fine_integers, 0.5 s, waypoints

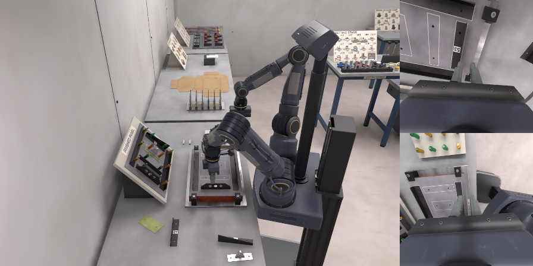R 302 -235 1073, 0 0 -100, -96 -26 0, 17. L 363 118 981, 0 0 -100, -39 92 0, 17. Base. Camera 78 1213 1966, 25 -80 -54, -96 -28 -3
30183,-23541,107264,24959,-19074,28,1726,36337,11823,98065,-6171,30763,-28,1732,0,0,0

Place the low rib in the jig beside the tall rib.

30221,-23556,107230,24975,-19118,-1,1726,41570,21776,95372,-14858,27676,-31,3432,46,70,0
